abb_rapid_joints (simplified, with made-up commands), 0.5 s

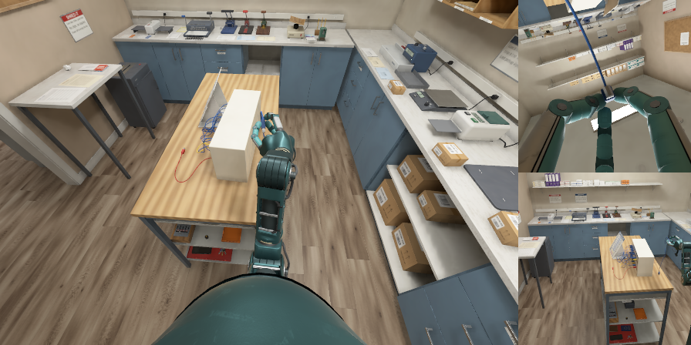R joints 6 24 134 -9 -94 -50, 616 -21 448, 97 26 0, -19 70 69, 12, tips 0 -6 151, 17 10 155, -14 8 153. Torso joints 831. Base. Head 0 50. Camera 107 0 822, 64 0 -77, 0 -100 0
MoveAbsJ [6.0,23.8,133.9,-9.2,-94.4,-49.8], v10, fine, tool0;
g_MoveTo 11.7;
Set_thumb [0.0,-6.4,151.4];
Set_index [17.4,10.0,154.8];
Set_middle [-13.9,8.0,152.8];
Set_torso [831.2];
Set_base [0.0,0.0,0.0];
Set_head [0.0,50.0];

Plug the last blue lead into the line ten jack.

g_MoveTo 0.0;
Set_thumb [0.0,3.0,146.3];
Set_index [2.6,1.6,147.7];
Set_middle [-14.2,7.6,152.9];
Set_base [0.2,0.0,0.0];
